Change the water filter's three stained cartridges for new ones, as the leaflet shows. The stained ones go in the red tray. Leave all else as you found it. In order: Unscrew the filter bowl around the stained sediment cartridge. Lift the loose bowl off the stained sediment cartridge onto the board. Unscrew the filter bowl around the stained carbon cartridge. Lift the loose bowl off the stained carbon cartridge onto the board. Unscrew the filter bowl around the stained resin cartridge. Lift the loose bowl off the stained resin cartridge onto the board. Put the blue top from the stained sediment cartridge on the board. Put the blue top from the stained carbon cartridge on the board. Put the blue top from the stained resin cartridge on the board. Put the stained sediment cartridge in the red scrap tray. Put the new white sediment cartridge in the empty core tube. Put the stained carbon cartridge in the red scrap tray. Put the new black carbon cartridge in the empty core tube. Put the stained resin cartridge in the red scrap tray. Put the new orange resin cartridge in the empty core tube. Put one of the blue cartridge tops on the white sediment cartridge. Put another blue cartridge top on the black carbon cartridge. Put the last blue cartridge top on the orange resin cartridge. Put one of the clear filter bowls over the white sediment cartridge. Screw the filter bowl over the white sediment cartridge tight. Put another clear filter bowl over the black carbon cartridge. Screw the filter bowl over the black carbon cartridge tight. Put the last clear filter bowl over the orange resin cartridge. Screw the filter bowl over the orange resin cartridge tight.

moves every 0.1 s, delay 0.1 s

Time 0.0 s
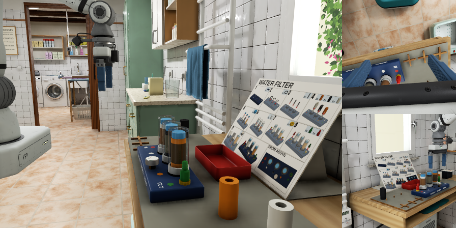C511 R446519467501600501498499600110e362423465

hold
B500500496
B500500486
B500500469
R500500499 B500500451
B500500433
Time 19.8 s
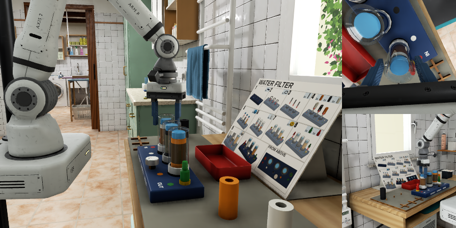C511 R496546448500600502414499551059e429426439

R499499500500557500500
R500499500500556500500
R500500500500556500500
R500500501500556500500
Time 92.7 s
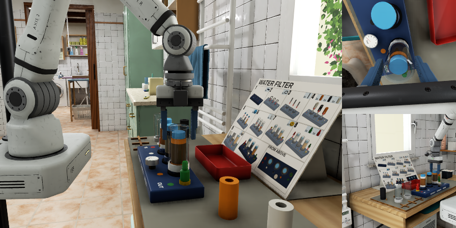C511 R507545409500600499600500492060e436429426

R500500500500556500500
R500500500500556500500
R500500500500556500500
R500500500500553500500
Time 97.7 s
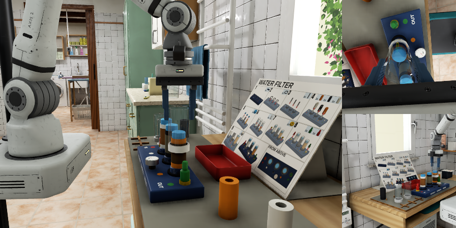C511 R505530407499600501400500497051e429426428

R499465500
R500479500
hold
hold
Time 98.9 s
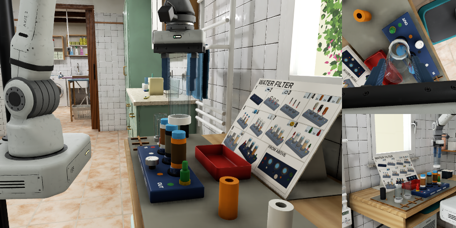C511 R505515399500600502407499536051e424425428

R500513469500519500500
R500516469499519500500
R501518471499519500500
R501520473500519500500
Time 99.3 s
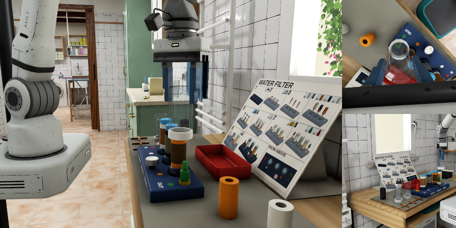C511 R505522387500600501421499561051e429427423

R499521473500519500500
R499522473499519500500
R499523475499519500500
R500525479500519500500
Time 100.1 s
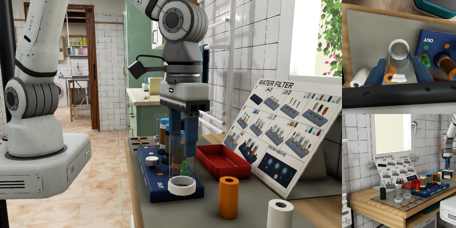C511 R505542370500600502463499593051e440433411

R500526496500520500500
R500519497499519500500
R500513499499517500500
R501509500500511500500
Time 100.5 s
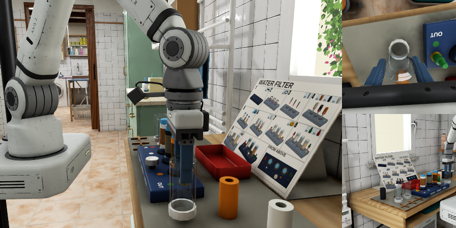C511 R506553369501600501491499600051e445437407

R501508500
R500505499
hold
R500500500
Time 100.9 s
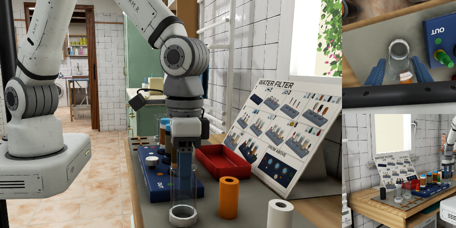C511 R506555369501600501498499600051e447438406

hold
R500501500500500500515
hold
hold
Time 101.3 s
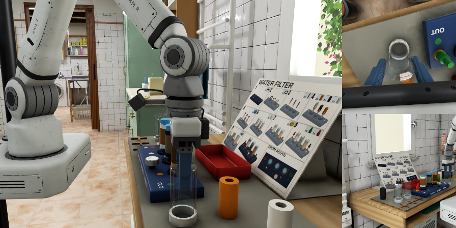C511 R506555369501600501498499600051e447438406

hold
hold
R500499500
R500497500
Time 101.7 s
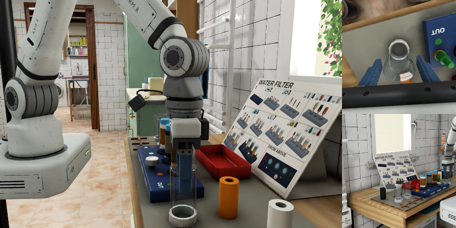C511 R506556369501600501498499600066e447438406

R500488500500498500500
R500477499500495500500
R500470501500493500500
R500469507500491500483
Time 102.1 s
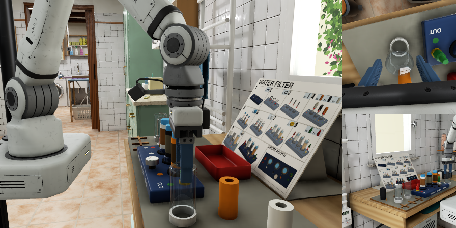C511 R506547369501600501492499600066e443435409

R499472520500489500500
R497477533500489500500
R495483544500490500500
R494489549500490500500
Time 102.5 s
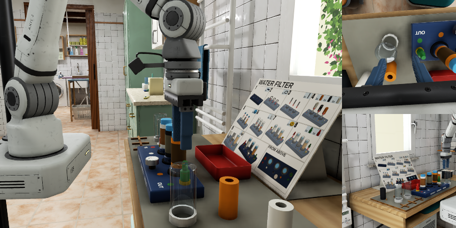C511 R505538378501600501478500598049e438432415

R492493551501489500500
R492496552501489500500
R494497552500490500500
R496498553500490500500
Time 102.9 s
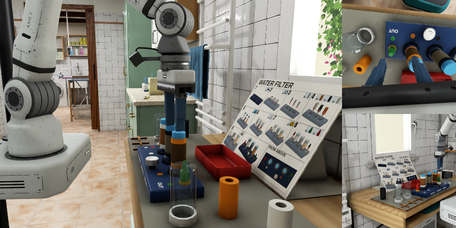C511 R502535400501600501463500593049e430427425

R496498554501489501500
R495498554501489501500
R494498554501489500500
R494498555501490500500
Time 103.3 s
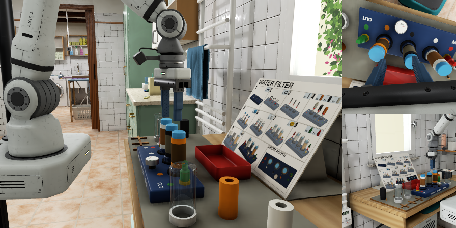C511 R500534423500600501449500586049e425425432

R493499553501490500500
R494502549501490500500
R494507537501491500500
R495510524501494500500
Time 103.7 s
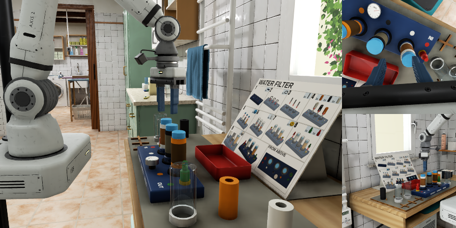C511 R497535444500600501437500577049e421424437

R498508512501497500500
hold
hold
hold
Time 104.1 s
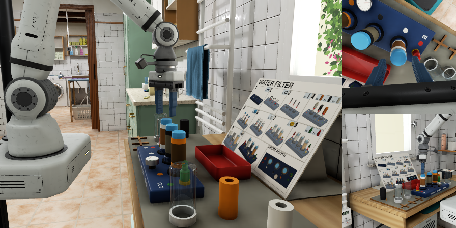C511 R496537448500600501433499575049e423425438

R501508501
R502515501
R501516500
R500512499
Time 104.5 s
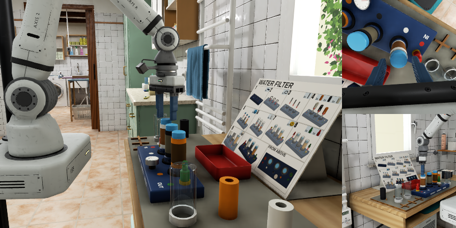C511 R496541449500600502433499575049e425425438

R499506499
R500502500
hold
hold
R500500500500500500473
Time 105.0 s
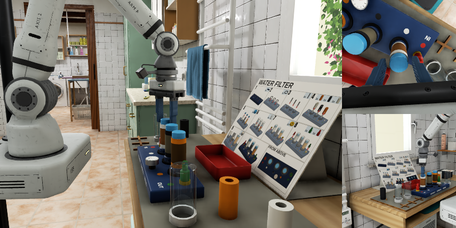C511 R496544449500600502433499575049e427426439

hold
hold
hold
hold
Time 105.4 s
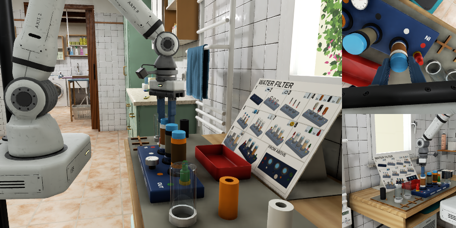C511 R496544449500600502433499575033e427426439

hold
R500493499
R500481499
R500472499
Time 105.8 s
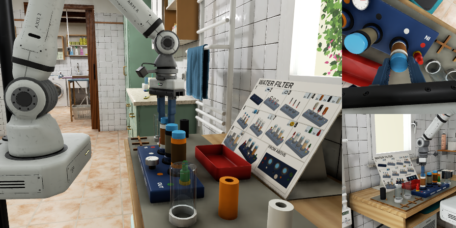C511 R496540448500600502433499575033e425425438

R499471499
R500478500
R500489500
hold
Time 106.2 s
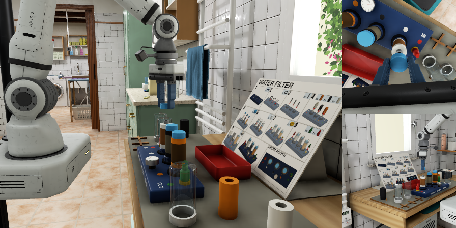C511 R496531448500600502433499575033e420424438

hold
R508510508500493500500
R517520517500486500500
R525529526500483500500
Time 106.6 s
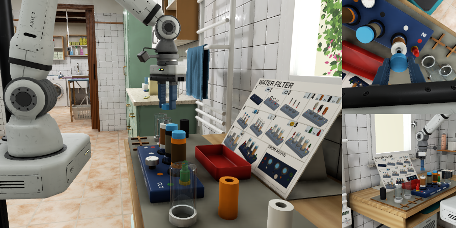C511 R498534450500600502428499570033e421424438

R527534530500483500500
R527538531500483499500
R526541530501483499500
R523544525501483499500
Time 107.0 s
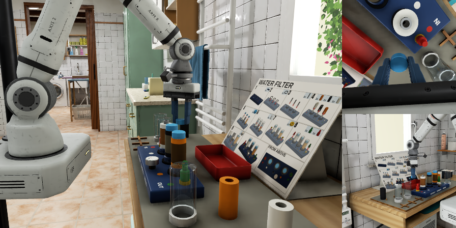C511 R511551464499600501412499547033e444432446

R519546519500483500500
R514545513500483500500
R510540508501484499500
R505529503501490499500
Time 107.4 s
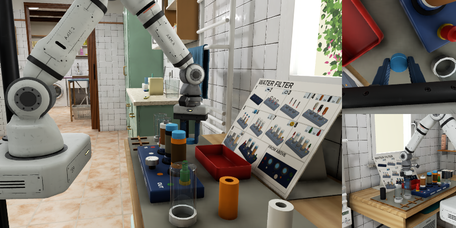C511 R517568470498600501404498526033e457440452

R502518501
R501509500
R500503500
hold
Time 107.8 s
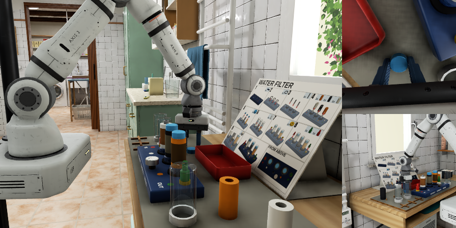C511 R518575470499600501402499521033e463445454

hold
R500502500500500500516
hold
hold
hold
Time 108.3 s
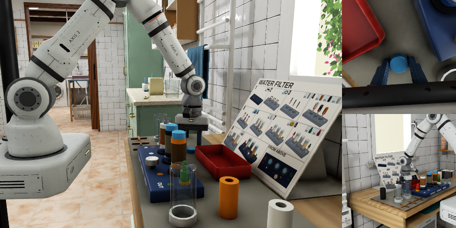C511 R517575470499600501402499521042e463445454

hold
hold
R501495499500501500500
R501484498500503500500
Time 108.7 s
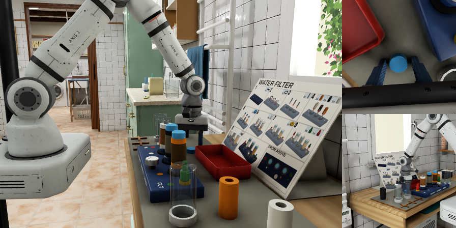C511 R518574470499600501402499521049e462445453

R499470496500505500500
R498458494500507500500
R496453491500508500500
R495453488500509500500
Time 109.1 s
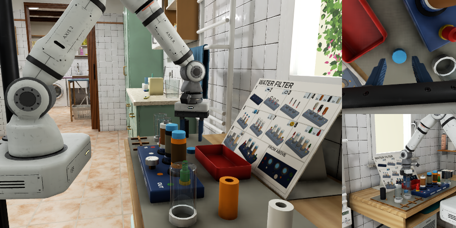C511 R517558468500600502405499530049e453437450

R492456481500509500500
R489461472500509501500
R486467464500509501500
R484473459500509500500
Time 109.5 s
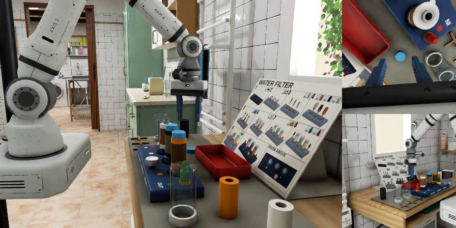C511 R513543459500600502409499541049e443432444

R482479457499509500500
R480483456499509501500
R481488457499509501500
R483494459500508500500
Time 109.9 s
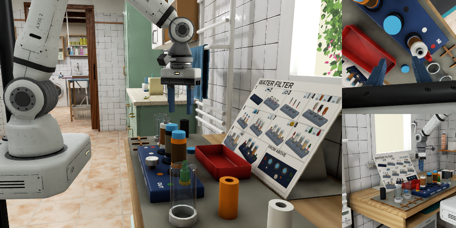C511 R505534438500600502416499555049e428426436

R486501468500507500500
R491509479499506500500
R496512490499504501500
R499507496
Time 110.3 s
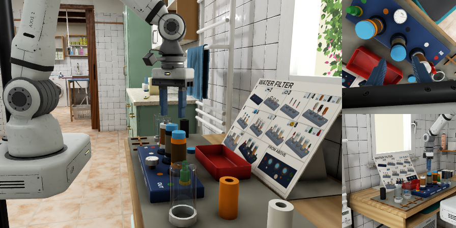C511 R501536429500600502421499561049e425425434

hold
hold
hold
R499509499
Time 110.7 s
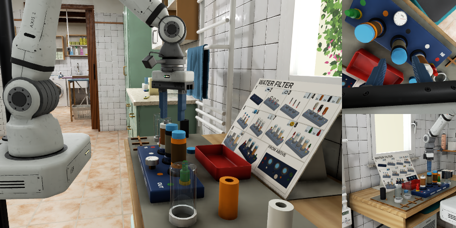C511 R501537428499600502422499562049e426426434

R498517499
R499518499
R500514499
R499508500
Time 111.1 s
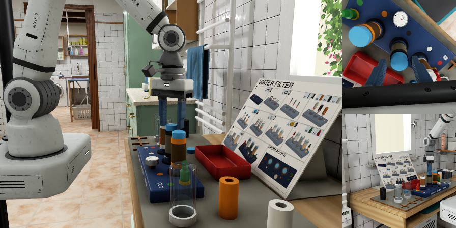C511 R500543428499600502421499562049e429426433

R499502500
hold
hold
R500500500500500500474
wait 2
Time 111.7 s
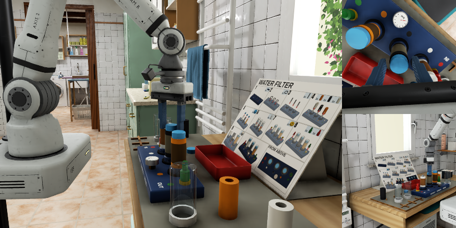C511 R500544428499600502421499562049e431427433

hold
hold
hold
R500498500
